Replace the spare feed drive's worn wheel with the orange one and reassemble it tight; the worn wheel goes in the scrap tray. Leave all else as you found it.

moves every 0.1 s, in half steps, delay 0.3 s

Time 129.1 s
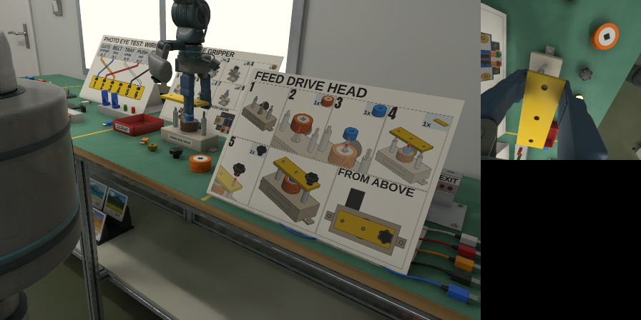C522 R468566492500600501437500422052e437423445

R460504484500528500500
R459502483500528500500
R458502486502526501500
R459504486501526503500
R460504485501526503500
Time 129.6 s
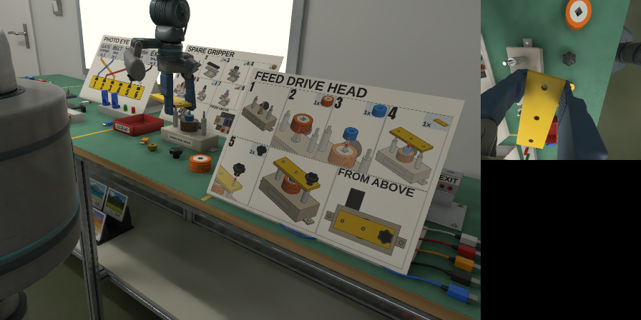C522 R456566487500600500422500437052e431419444

R459502482500526500500
R459500483500526500500
R457502484502526501500
R457504484502526501500
R458506487500526500500
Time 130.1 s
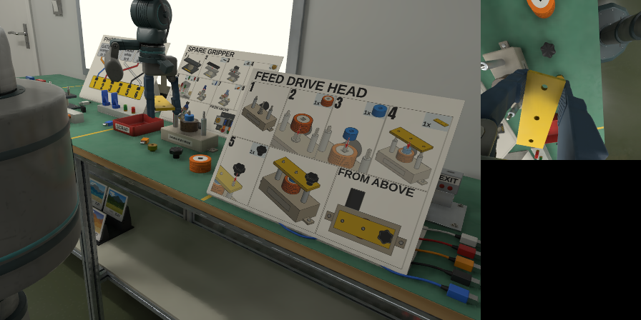C522 R444568482500600500408500461052e426417444

R457508489500526500500
R457510489502526502500
R459510490502528502500
R457510488500528500500
R454512488500526500500
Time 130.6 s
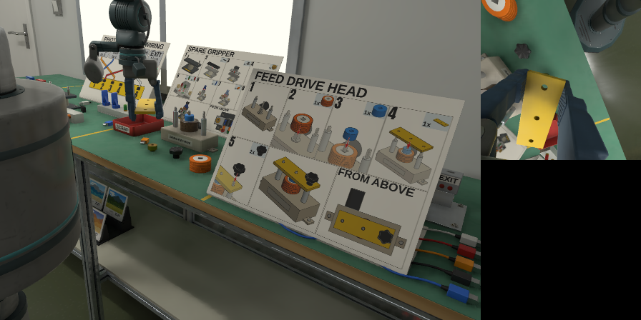C522 R432570479500600500401500485052e420417446

R454512491502526500500
R455512491502526502500
R457512491500526502500
R460512490500526500500
R459512489500526500500
